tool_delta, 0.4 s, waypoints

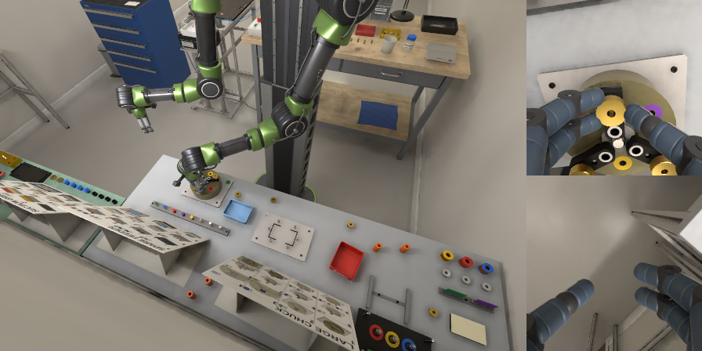R -606 846 915, 1 100 0, 34 0 -94, 34, tips 0 -26 146, 12 25 147, -12 25 146. L -317 868 572, 0 100 0, -82 0 58, 16, tips 0 17 145, 12 -17 146, -12 -17 146. Base. Camera 1808, -4 81 58, 100 4 0

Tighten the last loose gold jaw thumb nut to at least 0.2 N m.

R500500500500500500501t500499500i500500500m500499500 L500500500500500520485t500488496i500510496m500510496 B500500500
